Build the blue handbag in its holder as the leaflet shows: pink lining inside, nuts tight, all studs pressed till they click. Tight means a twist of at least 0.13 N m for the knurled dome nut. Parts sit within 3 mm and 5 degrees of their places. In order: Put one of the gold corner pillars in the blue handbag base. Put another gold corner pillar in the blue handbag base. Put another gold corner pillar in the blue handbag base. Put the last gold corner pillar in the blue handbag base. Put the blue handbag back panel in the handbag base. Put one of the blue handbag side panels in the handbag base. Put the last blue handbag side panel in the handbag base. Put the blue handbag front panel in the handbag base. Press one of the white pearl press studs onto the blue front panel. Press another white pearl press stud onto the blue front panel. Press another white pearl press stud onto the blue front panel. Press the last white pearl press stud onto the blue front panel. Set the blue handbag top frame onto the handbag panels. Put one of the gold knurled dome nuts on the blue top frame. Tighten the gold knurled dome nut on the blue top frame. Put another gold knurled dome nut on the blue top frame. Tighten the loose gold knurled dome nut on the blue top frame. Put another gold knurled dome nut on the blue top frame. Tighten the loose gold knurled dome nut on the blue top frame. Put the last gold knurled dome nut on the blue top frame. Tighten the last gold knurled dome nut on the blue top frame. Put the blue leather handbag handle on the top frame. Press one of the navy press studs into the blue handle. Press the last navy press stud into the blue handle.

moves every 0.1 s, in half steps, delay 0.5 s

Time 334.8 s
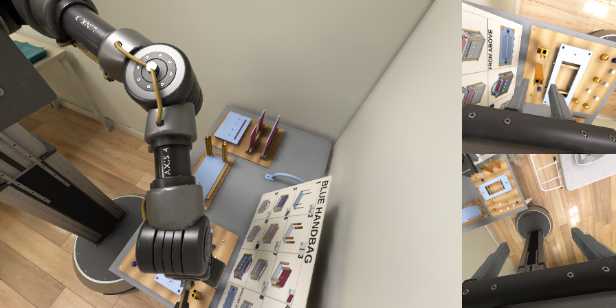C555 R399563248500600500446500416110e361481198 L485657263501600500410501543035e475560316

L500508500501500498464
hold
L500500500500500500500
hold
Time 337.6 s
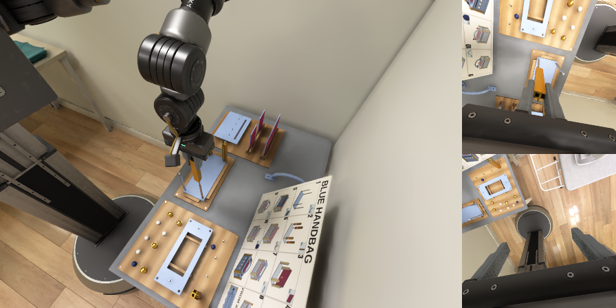C555 R399563248500600500446500416110e361481198 L477628324500600500410500543017e493534376

L499500502
hold
hold
hold
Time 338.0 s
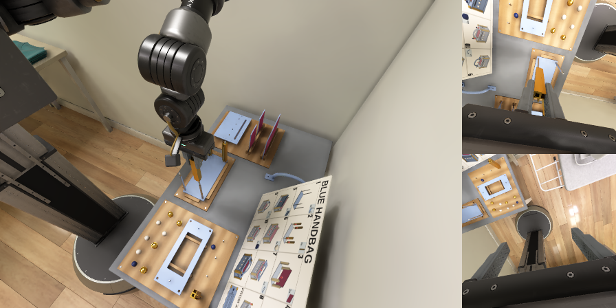C555 R399563248500600500446500416110e361481198 L477628324500600500410500543017e493534376

L501508503
L501518503
L502524501
L500524500
L500526500
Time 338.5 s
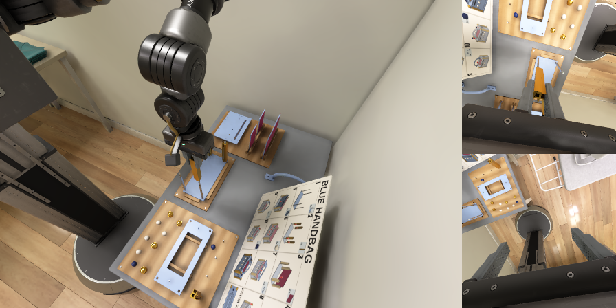C555 R399563248500600500446500416110e361481198 L477629324500600500410500543017e493534377

L499532502
L499552502
L500570500
L500586500e500554481
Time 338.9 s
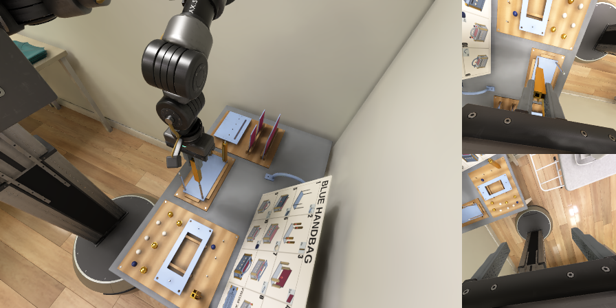C555 R399563248500600500446500416110e361481198 L478632325500600501410500543017e494537376

L500590500
L500584500
L499574502
L499554502
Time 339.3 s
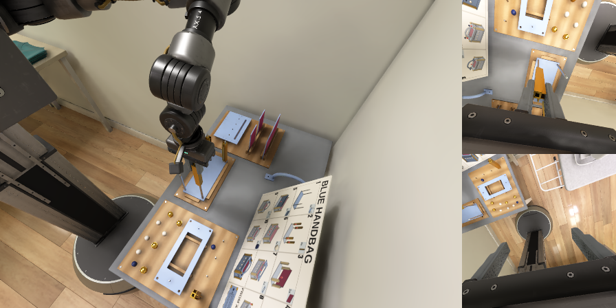C555 R399563248500600500446500416110e361481198 L477639325500600500410500543017e494542376

L499534502
L499516502
hold
hold
